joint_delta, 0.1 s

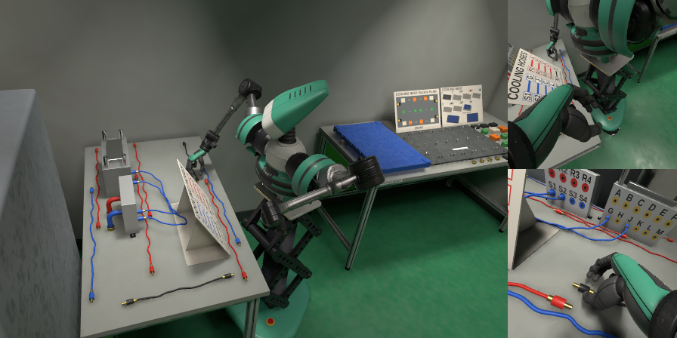R joints 54 130 -110 119 18 16 83, 186 -499 891, 11 31 -94, 96 -28 2, 28, tips 15 25 125, 24 68 125, 6 68 126, -10 40 66, -22 39 60. L joints -2 132 0 117 -20 88 94, 253 291 1143, -35 20 -92, 32 94 8, 29, tips 15 -25 124, 24 -69 125, 7 -68 125, -10 -40 66, -21 -39 60. Torso joints 320. Base. Camera 977 1015 2093, -51 -65 -56, -82 57 8

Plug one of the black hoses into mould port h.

R589495421491505485443501t500500500i499500500m500500500r500500500l500500500 L498500501499500500500501t500500500i500500500m500499500r500500500l500499499 B500500500
